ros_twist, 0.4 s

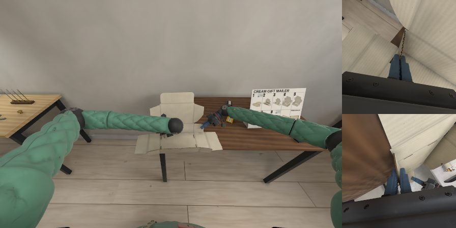R 723 -234 50, -23 78 -58, -95 -6 31, 7. L 659 48 70, 47 35 -81, 44 -89 -13, 2. Base. Head 0 41. Camera 148 -3 695, 74 0 -67, 0 -100 0

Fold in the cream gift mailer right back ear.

right_twist: {linear: {x: 0.000, y: 0.000, z: 0.000}, angular: {x: 0.00, y: 0.00, z: 0.00}}
right_gripper: {position: 0.009}
left_twist: {linear: {x: 0.021, y: -0.034, z: -0.006}, angular: {x: 0.20, y: -0.01, z: 0.63}}
left_gripper: {position: 0.000}
cmd_vel: {linear: {x: 0.000, y: 0.000}, angular: {z: 0.000}}
head: {pan: 0.00, tilt: 0.00}
